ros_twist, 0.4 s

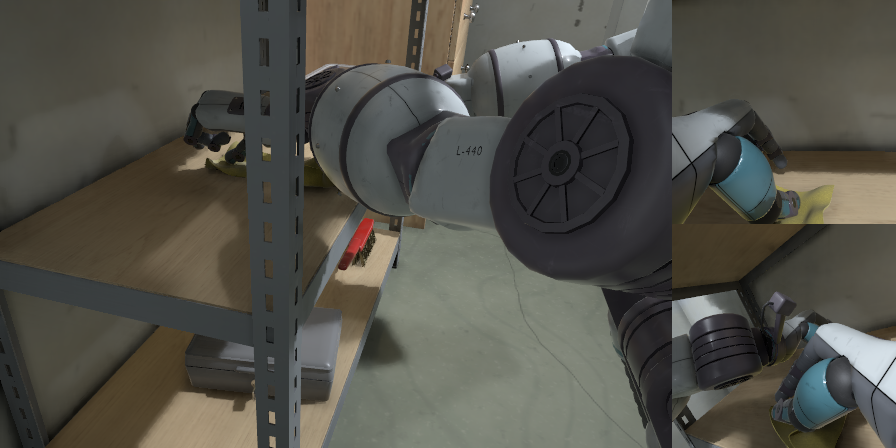R 549 -172 500, 1 90 -43, 95 13 29, 0, tips 21 47 154, 25 67 156, 9 56 78. L 753 -199 481, 51 -44 -74, -86 -31 -40, 19, tips 22 -31 153, 23 -85 154, 9 -54 93. Camera 359 517 757, 22 -86 -45, -96 -27 4

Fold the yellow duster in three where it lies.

right_twist: {linear: {x: -0.019, y: 0.009, z: 0.010}, angular: {x: 0.23, y: 0.09, z: -0.13}}
right_gripper: {position: 0.000}
right_thumb: {thumb_x: 0.000, thumb_y: 0.000, thumb_z: 0.000}
right_index: {index_x: 0.000, index_y: 0.000, index_z: 0.000}
right_middle: {middle_x: 0.000, middle_y: 0.000, middle_z: 0.000}
left_twist: {linear: {x: 0.000, y: 0.000, z: 0.000}, angular: {x: 0.00, y: 0.00, z: 0.00}}
left_gripper: {position: 0.022}
left_thumb: {thumb_x: 0.000, thumb_y: 0.000, thumb_z: 0.000}
left_index: {index_x: 0.000, index_y: 0.000, index_z: 0.000}
left_middle: {middle_x: 0.000, middle_y: 0.000, middle_z: 0.000}
